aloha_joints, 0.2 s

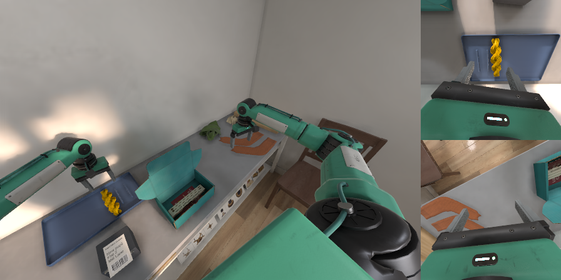R joints 52 67 -48 91 76 -96 18, 572 -520 253, 0 0 -100, 0 100 0, 110. L joints 75 25 -79 71 76 -90 48, 708 153 213, -1 0 -100, -6 100 0, 76. Torso joints 740. Base. Camera 130 -48 764, 67 -41 -62, -53 -85 0
[1.309, 0.441, -1.373, 1.247, 1.326, -1.572, 0.839, 0.69, 0.911, 1.175, -0.840, 1.591, 1.331, -1.680, 0.311, 1.00, 0.740, 0.000, 0.000, 0.000]

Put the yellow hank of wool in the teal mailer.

[1.241, 0.433, -1.376, 1.179, 1.271, -1.497, 0.915, 0.69, 0.910, 1.175, -0.840, 1.591, 1.332, -1.680, 0.311, 1.00, 0.741, 0.000, 0.000, 0.000]
